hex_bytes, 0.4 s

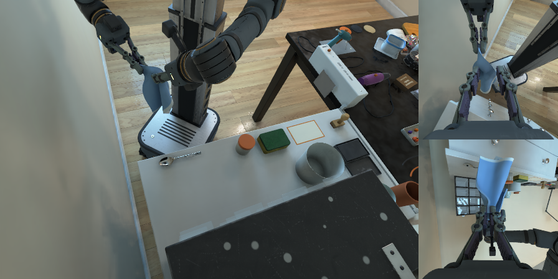R -135 470 477, 67 33 -67, 71 0 71, 3. L -64 447 435, -49 71 51, 72 -1 70, 35. Camera 1450, 11 87 47, 99 -13 0

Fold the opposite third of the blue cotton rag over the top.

8097F87FA800800800F48804803801800800800AAD
